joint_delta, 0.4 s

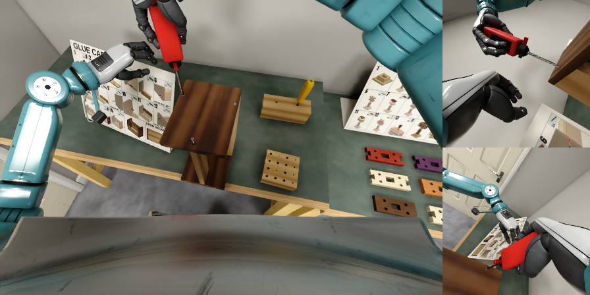R joints 91 6 -72 83 79 -69 11, 462 115 1229, 0 4 -100, 42 90 3, 29, tips -12 23 118, 19 62 123, 6 73 126. L joints 16 32 -5 104 88 -42 -63, 532 197 1121, 63 -42 -65, -32 62 -72, 21, tips 15 -29 124, 21 -64 126, 4 -65 125. Torso joints 439. Base. Head 0 62. Camera 93 1 1477, 47 0 -88, 0 -100 0

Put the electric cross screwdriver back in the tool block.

R501498490496494486510485t529543486i501476490m499477492 L502500498499498500502501t500501500i500500500m500500500 B500500500
